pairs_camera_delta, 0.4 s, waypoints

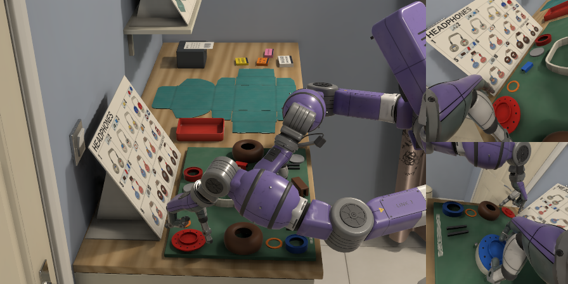R 152 150 1683, 2 92 39, -81 25 -53, 25, tips 16 20 107, 16 75 107, 6 45 63, -10 43 55. L -61 216 1561, 3 88 48, 86 23 -46, 72, tips 15 12 123, 15 -106 123, 7 -43 74, -10 -40 66. Base. Camera 988, -3 -87 -48

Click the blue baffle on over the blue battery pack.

R: position x=+0 y=+6 z=+3 rotation rx=+0.0 ry=+0.0 rz=-0.1 grip=-15 thumb thumb_x=+1 thumb_y=+6 thumb_z=-1 index index_x=+1 index_y=-6 index_z=-2 middle middle_x=+0 middle_y=+0 middle_z=+0 ring ring_x=+0 ring_y=+0 ring_z=+0 | L: position x=+0 y=+0 z=+0 grip=+1 thumb thumb_x=+0 thumb_y=+0 thumb_z=+0 index index_x=+1 index_y=+0 index_z=+0 middle middle_x=+0 middle_y=+0 middle_z=+0 ring ring_x=+0 ring_y=+0 ring_z=-1 | base forward=+0 left=+0 turn_left=+0.0
